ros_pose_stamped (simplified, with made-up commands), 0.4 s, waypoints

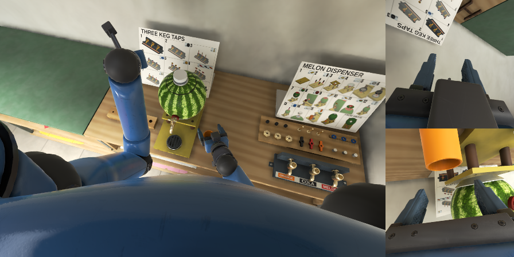R 415 -41 126, 82 28 -50, -32 95 1, 85. L 522 251 417, 72 27 -64, -37 93 -3, 50. Base. Camera 89 5 864, 40 4 -91, 9 -100 0
right_pose: {position: {x: 0.4153, y: -0.0409, z: 0.1261}, orientation: {x: -0.139, y: 0.855, z: 0.086, w: 0.492}}
right_gripper: {position: 0.0851}
left_pose: {position: {x: 0.5221, y: 0.2507, z: 0.4172}, orientation: {x: -0.177, y: 0.889, z: 0.068, w: 0.417}}
left_gripper: {position: 0.0496}
base: {forward: 0.0000, left: 0.0000, turn_left: 0.000}

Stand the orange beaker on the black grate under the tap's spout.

right_pose: {position: {x: 0.4172, y: -0.0396, z: 0.0604}, orientation: {x: -0.145, y: 0.853, z: 0.084, w: 0.494}}
left_pose: {position: {x: 0.5223, y: 0.2510, z: 0.4172}, orientation: {x: -0.177, y: 0.889, z: 0.068, w: 0.417}}
base: {forward: -0.0001, left: 0.0000, turn_left: 0.000}
